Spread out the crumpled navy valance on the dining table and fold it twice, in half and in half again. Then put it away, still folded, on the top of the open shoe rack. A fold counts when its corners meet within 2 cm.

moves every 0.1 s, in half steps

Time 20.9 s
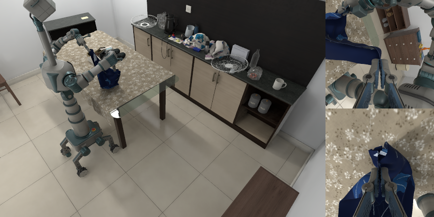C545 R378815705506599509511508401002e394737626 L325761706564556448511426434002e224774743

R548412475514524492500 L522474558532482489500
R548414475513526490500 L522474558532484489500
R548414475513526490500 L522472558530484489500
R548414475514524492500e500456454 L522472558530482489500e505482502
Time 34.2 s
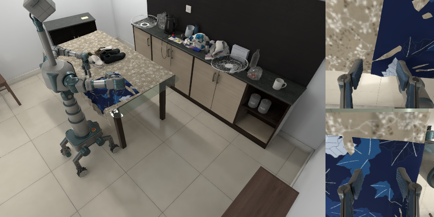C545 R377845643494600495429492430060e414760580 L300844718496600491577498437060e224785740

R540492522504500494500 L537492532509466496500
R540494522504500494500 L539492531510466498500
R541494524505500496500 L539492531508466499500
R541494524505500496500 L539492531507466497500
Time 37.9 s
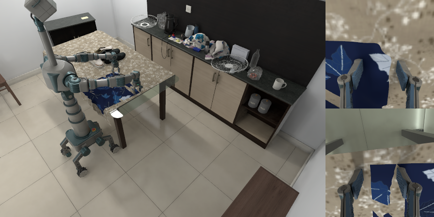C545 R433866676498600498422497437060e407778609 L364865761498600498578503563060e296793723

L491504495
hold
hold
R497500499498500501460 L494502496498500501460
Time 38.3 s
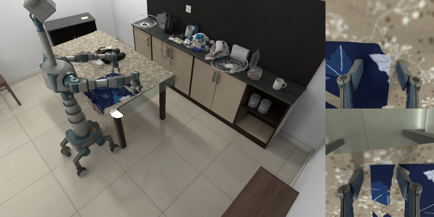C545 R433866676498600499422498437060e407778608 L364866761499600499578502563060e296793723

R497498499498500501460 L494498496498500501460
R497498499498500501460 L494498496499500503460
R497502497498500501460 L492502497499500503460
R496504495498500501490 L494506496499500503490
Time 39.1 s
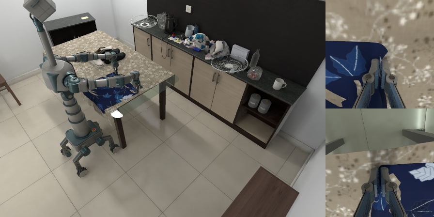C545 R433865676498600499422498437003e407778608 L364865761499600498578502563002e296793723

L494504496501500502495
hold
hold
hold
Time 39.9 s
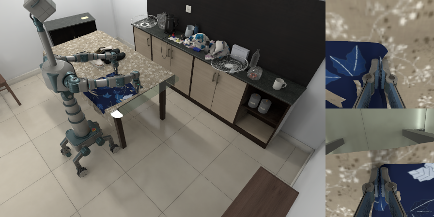C545 R433865676498600499422498437002e407778608 L364865761498600499578502563002e296793723

hold
hold
hold
hold
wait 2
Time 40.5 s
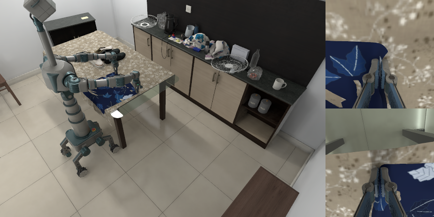C545 R433865676498600499422498437002e407778608 L364865761498600499578502563002e296793723

hold
hold
R504496516499496498500 L492498506500496500500
R512490534499492498500 L491492515501494497500
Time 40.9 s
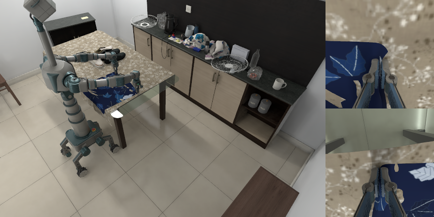C545 R434865678498600499424498435002e407778610 L364865762498600499576502564002e296793723

R517486545501492497500 L489488520501492497500
R517482545501492497500 L489484520501490497500
R515480541503492497500 L488480518502490499500
R514480538503492497500 L489482515502492499500
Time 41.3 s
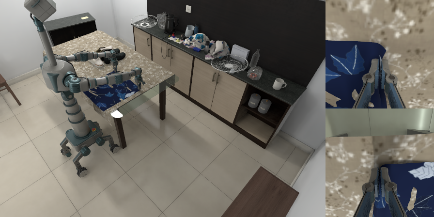C545 R439862688499600500428499431002e400781621 L362862767499600499572501569002e296791725

R508488523501494497500 L492488508
L494494501502498499500
hold
R498494494
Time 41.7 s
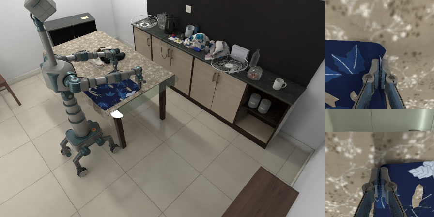C545 R440862690500600500429500430002e397782626 L362862768500600500571500570002e295791725

hold
hold
R494496496 L496494495
R492494492 L495494493
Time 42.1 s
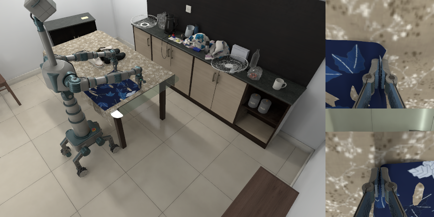C545 R439861690500600500429500430002e397782626 L362861768500600500571500570002e295791725

hold
R496494495
hold
hold
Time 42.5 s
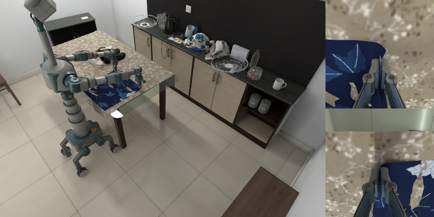C545 R439861690500600500429500430002e398781625 L362862768500600500571500570002e294791726

hold
hold
hold
R496496495
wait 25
R485466485 L484466483
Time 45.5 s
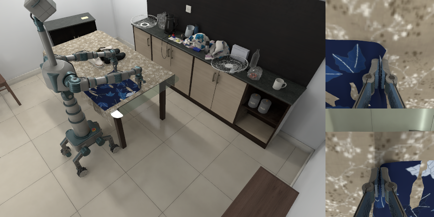C545 R439861690500600500429500430002e398781625 L362861767500600500571500570002e294791726

R470436471e543442449 L470436471
R462418462 L459420465
R452416453 L451416456
R447418447 L443418448
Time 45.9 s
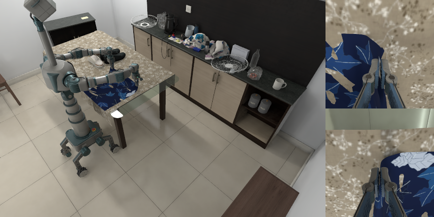C545 R432846683501600501429501430002e408767610 L355847760501600502571499570002e277788736

R439424439 L438424442
R433432435 L433432435
R428442428 L427442431
R423454426 L424456428
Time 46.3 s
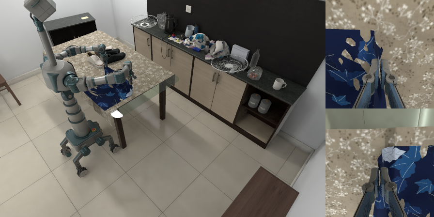C545 R418832670501600501429502429002e412756592 L341832747501600502571498570002e260785742

R420468423497500503500 L420468425
R419480422 L418480424
R418490420e501490441 L417490422
R418500420e500494444 L416500420496500502500
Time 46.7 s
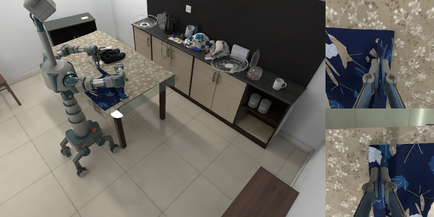C545 R401828653501600501429501429002e413752577 L324828731501600502571498570002e245785743

R419510422e498504455 L416510420
R420520423e499510457 L419520422
R422534424 L420534425
R426544427 L425544430
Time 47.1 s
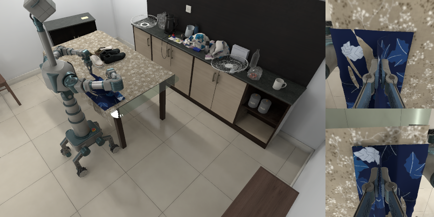C545 R384833637501600501429501429002e413755567 L307833715501600501571499570002e231787742

R429554430 L430554432
R434564437 L434566437
R441574443e502544499 L441574443
R448582448e501556502 L448582450
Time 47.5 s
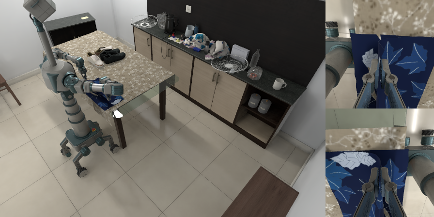C545 R370847624501600500429500430002e413763564 L293847702500600500571500570002e221792738

R453588455e497574499 L453588457
R461578464 L461576464
R480540483 L479540481
R496508495
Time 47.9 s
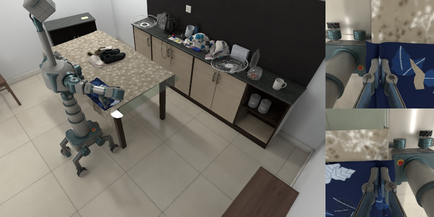C545 R363862617501600500429500430002e412776565 L286862695500600500571500570002e216797734

hold
R499498498501500502500
hold
hold
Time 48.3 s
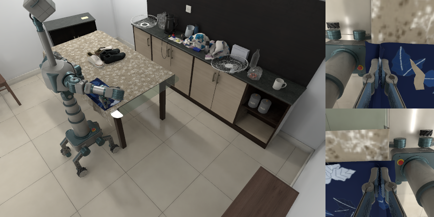C545 R363862617500600500429500430002e412775564 L286862695500600500571500570002e216797734

hold
L499498498
R501498502 L500498500
R502498504 L501500502
R501498502
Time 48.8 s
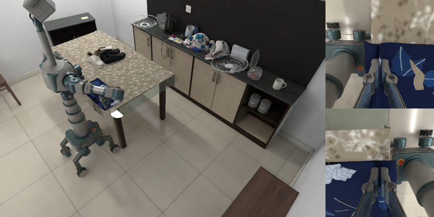C545 R363862618500600500429500430002e412775564 L286863695500600500571500570002e217797734

L500498500
hold
hold
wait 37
R507502506 L504502505
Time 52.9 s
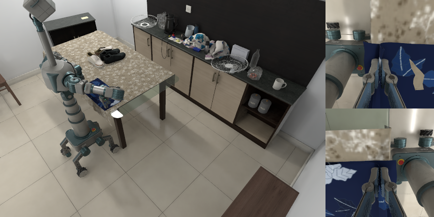C545 R363862618500600500429500430002e412775564 L286863695500600500571500570002e217797734

R514506512 L510504509
R515504515 L512502512
R513500516 L511500511
R510504509 L508506508
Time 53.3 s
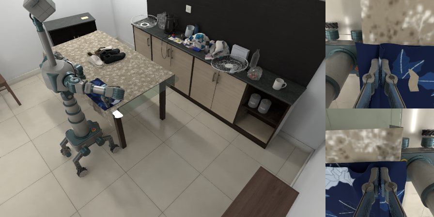C545 R367864621500600500429500430002e412775566 L289864698500600500571500570002e218798734

R503510501 L501510502
R495508493 L493508494
R488504488 L489504489
R485504485 L486504487
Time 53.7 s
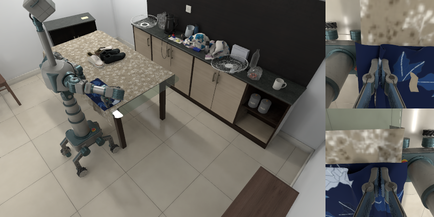C545 R366865620500600501429500430002e412776566 L288865697501600500571499570002e218798734

R484502483 L486502487
R490492487 L489492489
R495484493 L493484494
R497486499 L497486499
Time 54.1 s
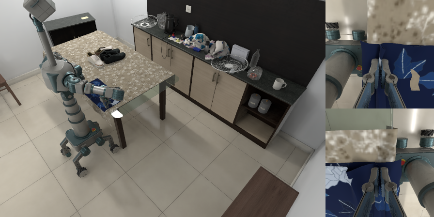C545 R364863618500600500429500430002e412776564 L287863696500600500571500570002e217798734

hold
R499496498
hold
hold
hold
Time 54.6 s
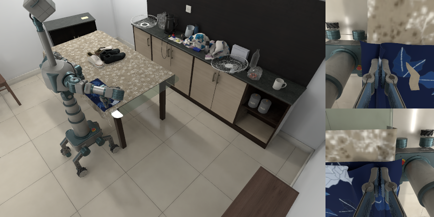C545 R364863618500600500429500430002e412776564 L286863696500600500571500570002e217798734

hold
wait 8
R499498498500500500540 L499496498500500500540
R499498498500500500540 L499496498500500500540
R497498499499500498540 L499498498500500500540
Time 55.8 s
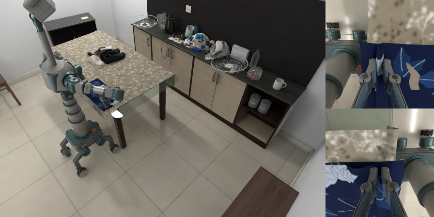C545 R364863618500600500429500430012e412776564 L286863696500600500571500570018e217798734

R497498499499500498540 L499498498500500500540
R497498499500500500533 L497498499500500500525
hold
hold
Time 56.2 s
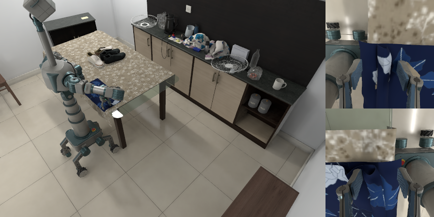C545 R364863618500600500429500430062e412776564 L286863696500600500571500570062e217798734

hold
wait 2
R487492486489500511500e503486507 L487492486489500511500
R476486473480500519500 L474488474479500522500
R469484468475500524500 L467488468476500525500
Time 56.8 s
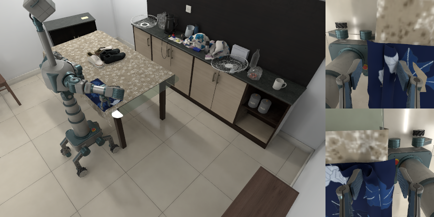C545 R362862616493599493429490430062e413774565 L284862693492599492571511570062e218797734

R465486465474500526500 L466488467475500524500
R464486467476500525500 L465486465475500524500
R468482470479500522500 L470480469479500522500
R492460491488498512500 L492460491488502512500
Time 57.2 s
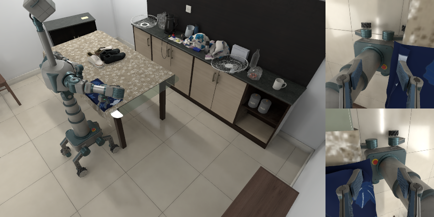C545 R354859609475594476434465434062e413774566 L277859686476594476567534566062e219798734

R518440516500494500500 L518440516498504501500
R533444532510486493500 L534444533507514491500
R539462540518478490500e502470504 L541460541510522483500
R543474545521476487500e502474506 L546474546513524479500
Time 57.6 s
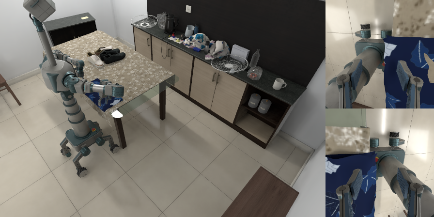C545 R360849615480596479440471426062e413767565 L283849692479596480575529560062e222794737

R546482546522476486500e502476504 L546482548514526477500
R546484546522474486500e500486500 L548484547514526477500
R542484543521476487500e499492498 L545486544513524479500
R526488526512486493500e500490500 L527490528508514488500
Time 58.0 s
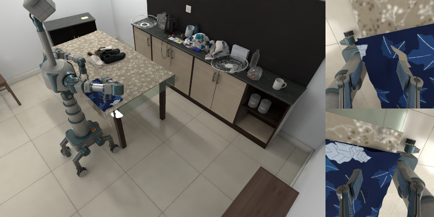C545 R370845625492599492453489413062e413764565 L293845702492599492588511546062e224791739

R509496507505494496500e501494502 L508496508
R500498500e501502502
Re501502502
L499496498
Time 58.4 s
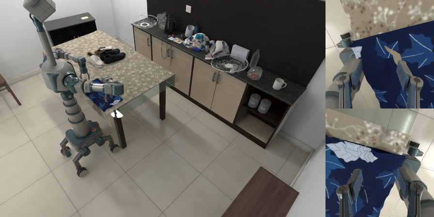C545 R371845626494600494455492411062e413763565 L294845704493600493589509545062e224791739

hold
hold
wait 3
B499500500
B492501500
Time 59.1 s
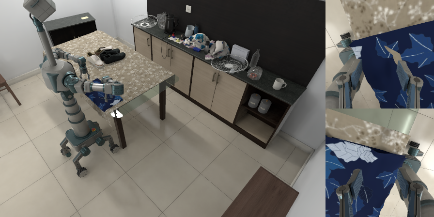C545 R371845626494600494455492411062e413763565 L294845703493600493589509545062e224791739

B479504500
B465507499
B453508499
L490496498501500497500 B445509499
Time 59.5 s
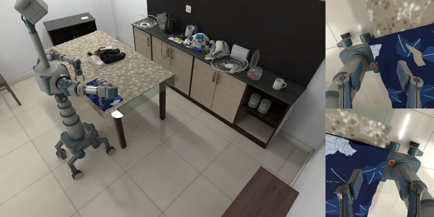C545 R358845616494600494454492411062e402763557 L281845694493600494589509545062e213791731

R496496500500500500500 B442510500
B444510500
B451509499
B461507499
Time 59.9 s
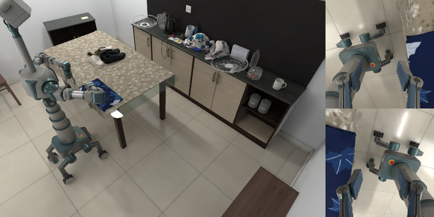C545 R338845602494600494454492411062e382763543 L261845680494600494589508545062e194791717

B474504500
B489501500
hold
hold
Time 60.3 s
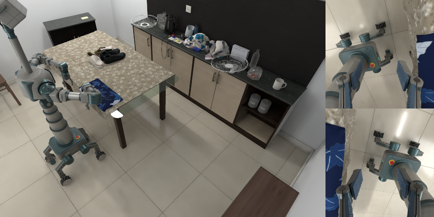C545 R335845600494600493454491411062e376763539 L258845678494600494589508545062e188791713

hold
hold
hold
hold
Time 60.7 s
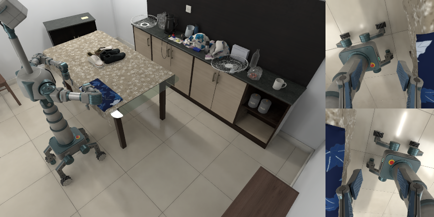C545 R335845600494600494454492411062e377763539 L258845678494600494589508545062e188791713

hold
hold
hold
R487500514501486493472 L511496511500508500488
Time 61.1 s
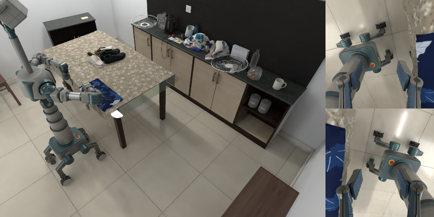C545 R335845600495600494455492411062e377763539 L258845678494600494589508544062e188791713

R475502532501474487500 L523498523501516497500
R472504540499468483500 L529498527501518497500
R472502540499468483500 L529498527501518497500
R471502539500468485500 L526496526501518497500
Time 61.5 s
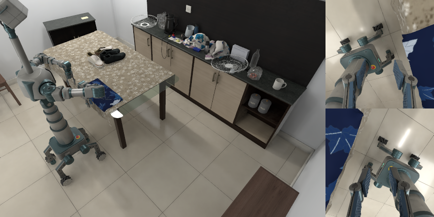C545 R329846609508599493476496403034e377763558 L265845684494600495595507532050e192791714

R470502537502468484500 L526496526501518497500
R470504537501468482500e482496595 L528496525501518497500
R471504539499468483500 L528496525501518497500
R473502540500468485500 L528496525501520497500
